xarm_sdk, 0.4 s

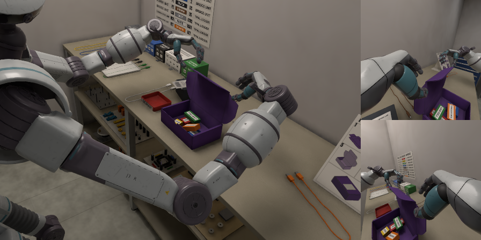R 847 -160 1110, -12 74 -66, 79 48 39, 50, tips 22 23 153, 30 93 154, 6 93 155. L 848 155 1109, -13 -74 -66, -79 48 -39, 51, tips 22 -22 153, 30 -93 155, 6 -93 154. Base. Camera 11 -875 1697, 50 65 -57, 81 -58 6
right.set_servo_cartesian([846.8, -159.9, 1109.8, 149.3, -39.8, 142.1])
right.set_gripper_position(358)
right.move_thumb(21.6, 22.6, 153.2)
right.move_index(30.1, 93.4, 154.3)
right.move_middle(5.7, 93.0, 154.8)
left.set_servo_cartesian([848.5, 155.0, 1109.2, -149.6, -40.3, -141.8])
left.set_gripper_position(361)
left.move_thumb(21.7, -22.2, 153.2)
left.move_index(29.6, -93.2, 154.7)
left.move_middle(5.6, -93.2, 154.3)
base.move(0.0, 0.0, 0.0)

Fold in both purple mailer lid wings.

right.set_servo_cartesian([848.6, -158.6, 1104.6, 163.6, -30.8, 122.2])
right.move_thumb(21.7, 23.2, 153.1)
right.move_index(30.1, 94.0, 154.7)
right.move_middle(5.7, 93.1, 154.7)
left.set_servo_cartesian([850.6, 152.6, 1104.4, -164.0, -30.8, -121.7])
left.set_gripper_position(363)
left.move_thumb(21.6, -21.6, 153.3)
left.move_index(29.6, -93.8, 154.8)
left.move_middle(5.8, -93.4, 154.0)
base.move(0.0, 0.2, 0.0)
